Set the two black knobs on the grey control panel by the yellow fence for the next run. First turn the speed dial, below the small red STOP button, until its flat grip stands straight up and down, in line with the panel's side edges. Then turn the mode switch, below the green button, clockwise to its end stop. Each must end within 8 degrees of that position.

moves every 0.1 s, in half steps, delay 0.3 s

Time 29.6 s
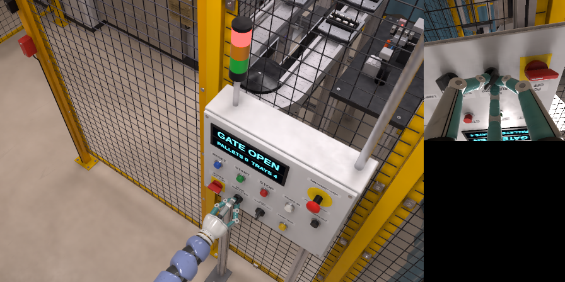C554 R522823422559500581436438546005t500484646i506505646m495504646e444825310

R499498497508500510500
R499498497508500510500t500519490m513482487
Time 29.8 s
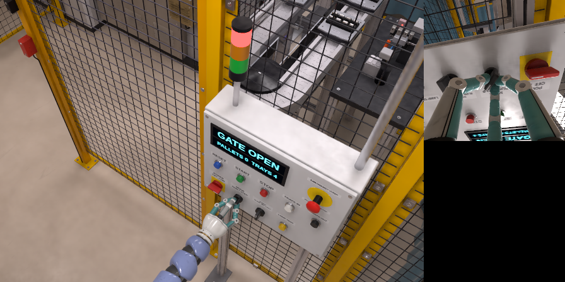C554 R522823422559500581438435545005t500483646i506505646m495504646e443825310

R501498498507500511500
R501498498507500511500
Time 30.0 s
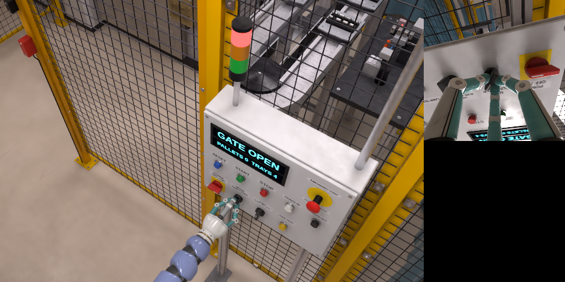C554 R522823422559500581440433544005t500483646i507504646m495504646e443825310

R500498496507500511500
R500498496507500511500m511481487
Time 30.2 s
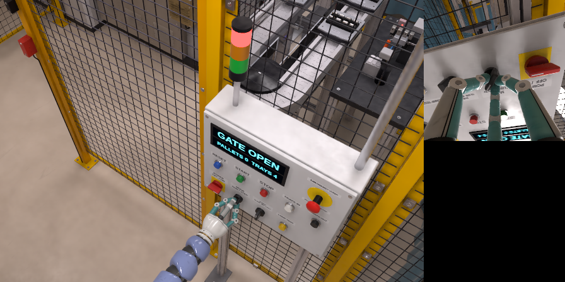C554 R522823422559500581442430542005t500483646i507504646m495505646e443825310

R500498496507500511500
R499498497508502510500
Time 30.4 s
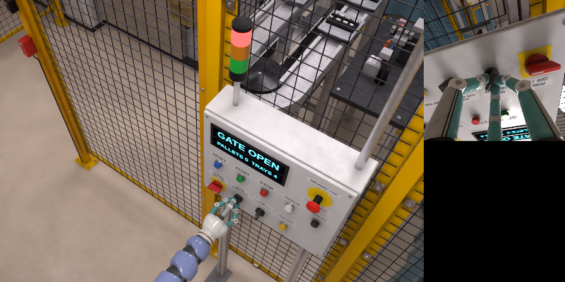C554 R522823422559500581444428541005t500483646i507504646m495505646e443825310

R499500497508502510500
hold
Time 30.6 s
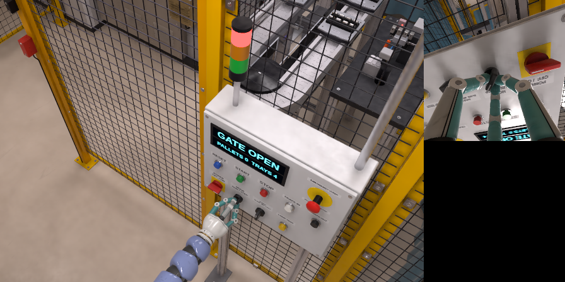C554 R522823422559500581446425539005t500483646i507503646m496505646e444824309

hold
Ri487489490m510480488
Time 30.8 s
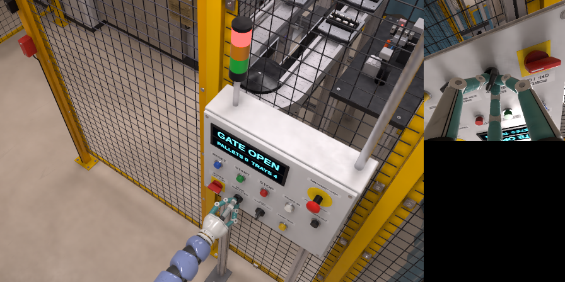C554 R522823422559500581448423538005t500483646i508503646m496505646e444825310

hold
hold
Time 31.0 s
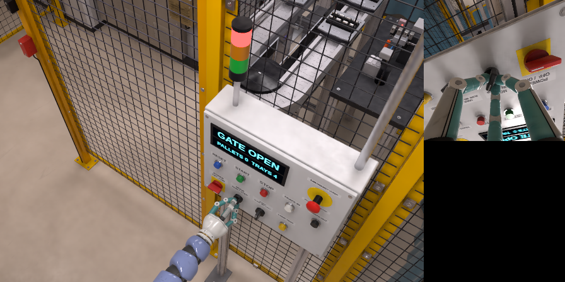C554 R522823422559500581450422537005t500483646i508503646m496505646e443825310

R498498499500500500500
hold
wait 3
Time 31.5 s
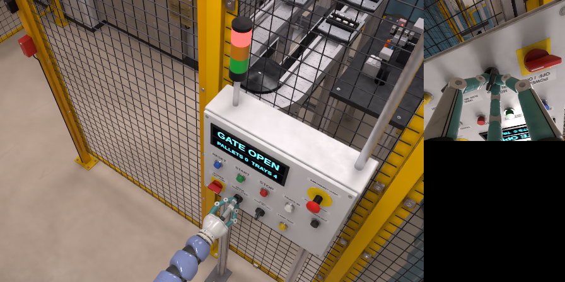C554 R522823422559500581450422537005t500483646i508503646m496505646e443825310

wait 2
Ri487489490m509480488
Rt500514493i491492494m506486493
Rt500504498i498498498m501496498
Rt500499500i502501500m498501500
R497498501t500497500i504501500m495501500
R497498501t500495500i506503500m492502500
Rt500485500i517510500m478509500
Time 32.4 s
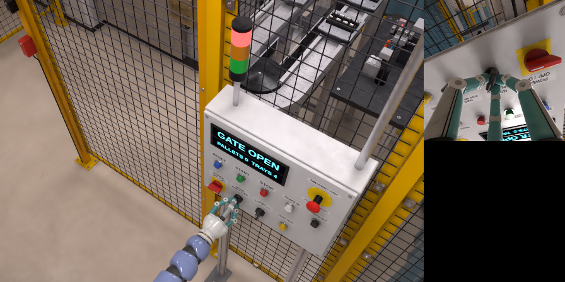C554 R522823422559500581450422537006t500483646i508503646m496505646e443825310

Rt500488500i514509500m476509500
Rt500496500m482507500
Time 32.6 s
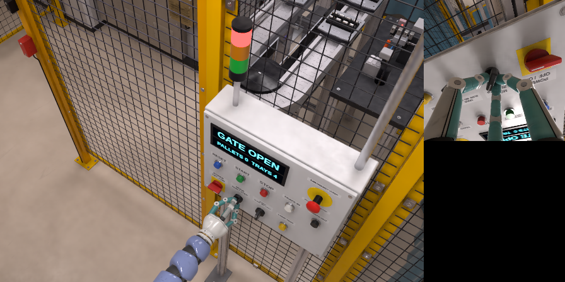C554 R522823422559500581450422537011t500480646i511505646m494507645e443825310

Rt500503500i503502501m495502501
Ri500501501m503499501
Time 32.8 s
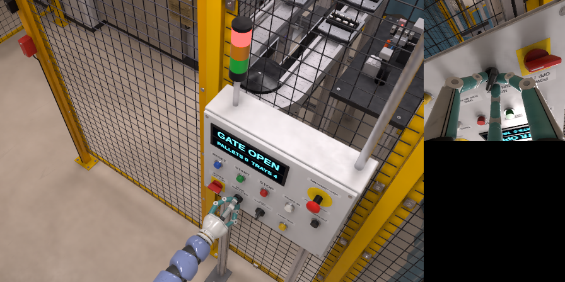C554 R522823422559500581450422537031t500472647i519510646m483511646e443825310

hold
hold
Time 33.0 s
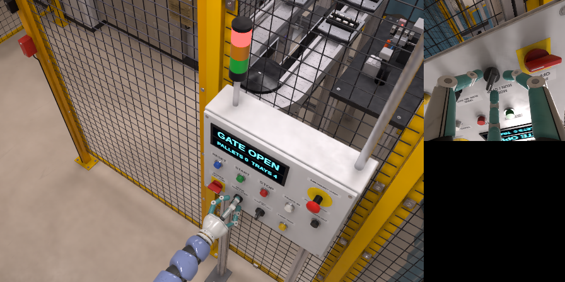C554 R522823422559500581450422537044t500469646i524513646m473515646e443825310

hold
hold
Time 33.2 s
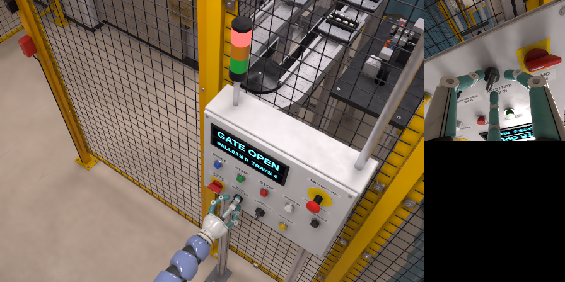C554 R522823422559500581450422537043t500472646i525514647m473515646e443825310

R492500490t500492500i506504500m494503500
R488500481t500481500i516510500m483509500
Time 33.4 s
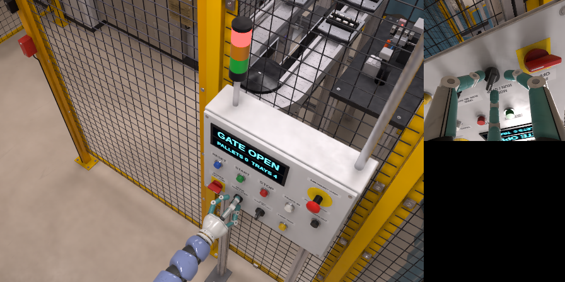C554 R522823422559500581450422537040t500472646i525514647m476514646e443825310

R481500473t500470500i526515500m474515500
R478500471t500469500i528516500m472516500
R473498470502500501500i520511499
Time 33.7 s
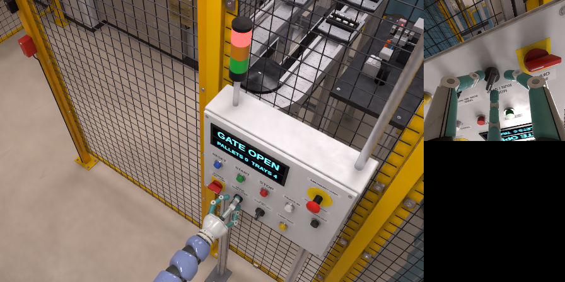C554 R522823421559500581450422537047t500468647i527516647m473516647e443825309

R474494469m490506499
R474494469
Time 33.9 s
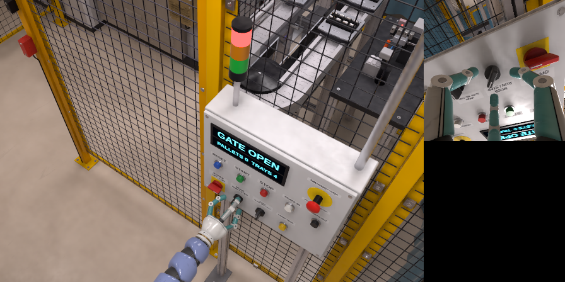C554 R521823420559500580450422537074t500454647i538523648m461522647e443826307

R474498469
R475502467
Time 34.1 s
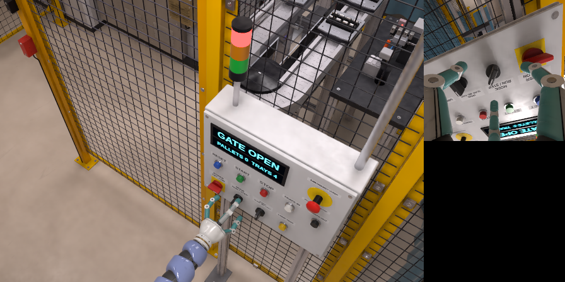C554 R519823417559500580450422537111t500436647i555532648m445531647e442827304

R475500467
R475498467
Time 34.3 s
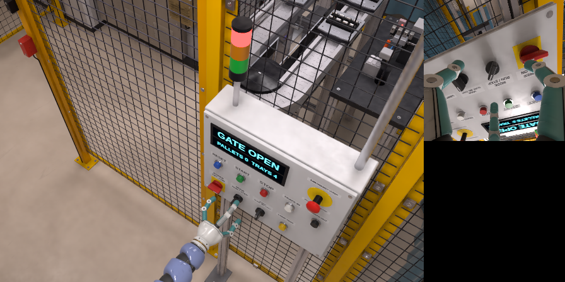C554 R517822414559500580450421536117t500433647i558533647m442533647e441828299

R475498467
R474500466
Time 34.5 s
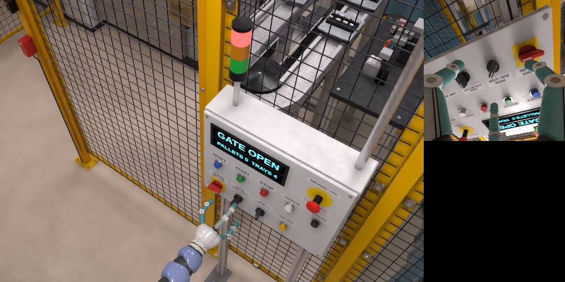C554 R515823411560500580451421537118t500433647i558533647m442533647e441829296

R473500468
R473498468
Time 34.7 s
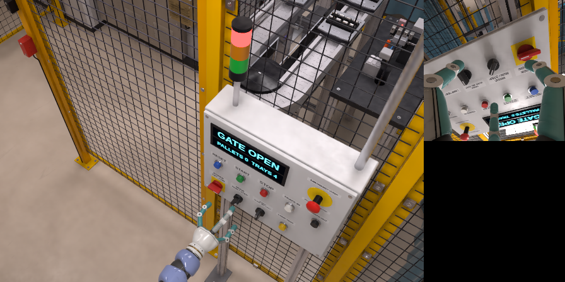C554 R514823409559500580451421537118t500433647i558533647m442533646e440829295

R474498469
R476498470
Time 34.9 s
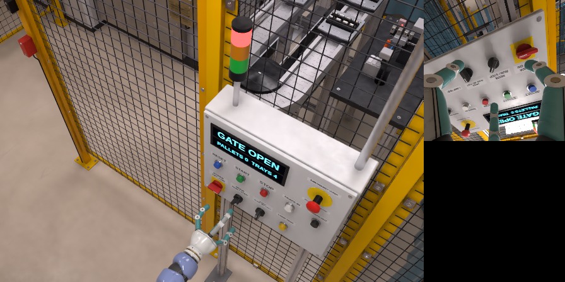C554 R511823406559500580450421537118t500433647i558533647m442533646e439830290

R475500471
R476498474
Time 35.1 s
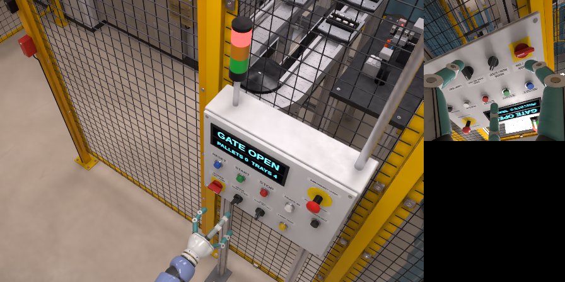C554 R510823404559500580450421536118t500433647i558533647m442533646e439831288

R476498477500498500500
R478498478
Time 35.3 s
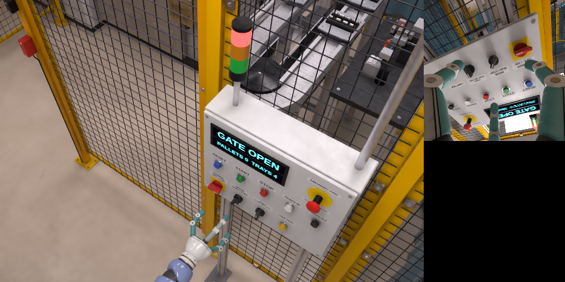C554 R508823401560500580451421537118t500433647i558533647m442533646e437832284

R482500480
R482500483
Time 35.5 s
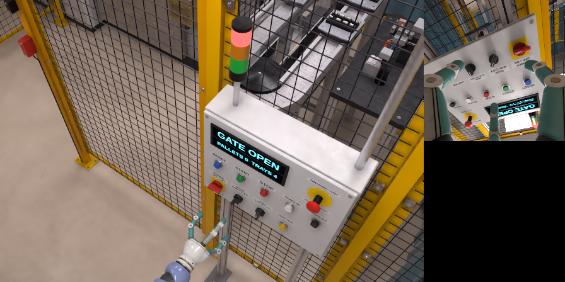C554 R506823399560500580451421537118t500433647i558533647m442533646e437832283

R486500485
R487500487
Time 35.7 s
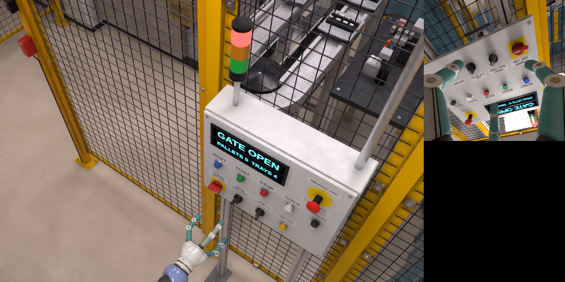C554 R505823397559500581450421536118t500433647i558533647m442533646e437832280

R490498489
R492498490
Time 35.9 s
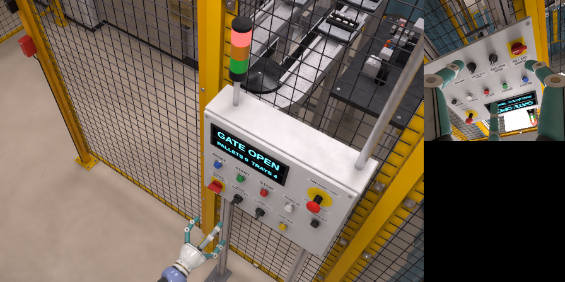C554 R504823396559500581451421536118t500433647i558533647m442533646e436832279

hold
R496500495
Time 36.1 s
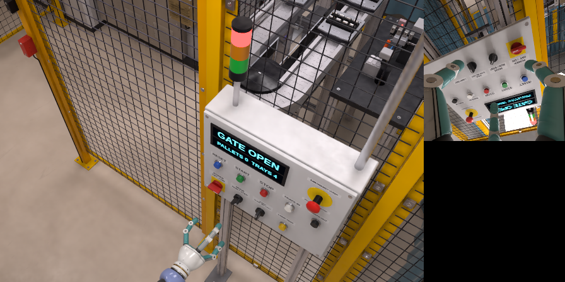C554 R502823395559500581450421536118t500433647i558533647m442533646e435833277

hold
hold
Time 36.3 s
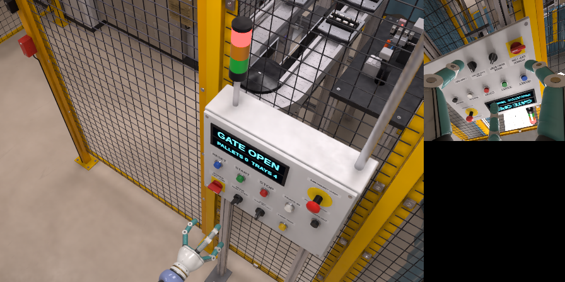C554 R502823394559500581450421536118t500433647i558533647m442533646e435833277

hold
hold
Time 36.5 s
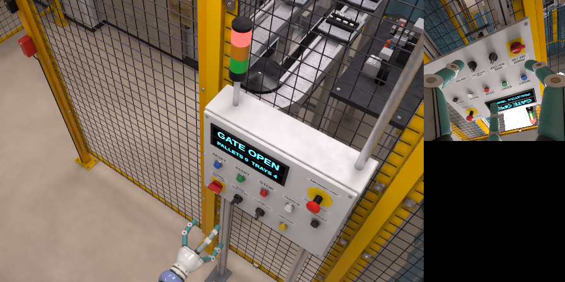C554 R502823393559500581450421536118t500433647i558533647m442533646e435833276

hold
hold
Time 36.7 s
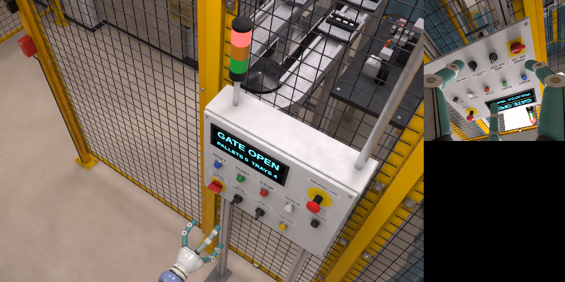C554 R502823393559500581450421536118t500433647i558533647m442533646e435833276

hold
hold
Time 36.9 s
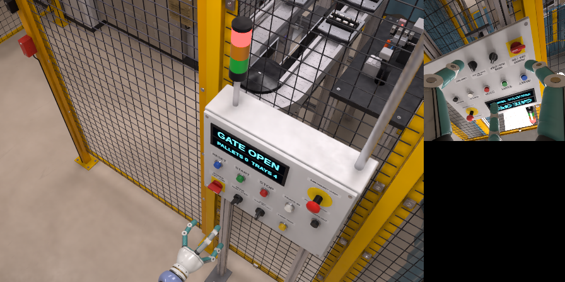C554 R502823393559500581450421536118t500433647i558533647m442533646e435833276

hold
hold
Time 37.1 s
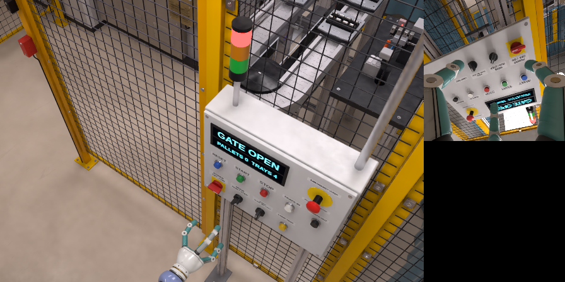C554 R502823393559500581450421536118t500433647i558533647m442533646e435833276

hold
hold
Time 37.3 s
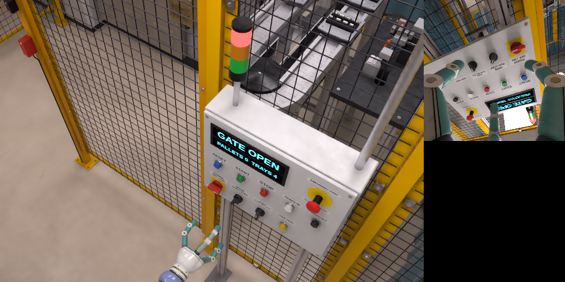C554 R502823393559500581450421536118t500433647i558533647m442533646e435833276

done
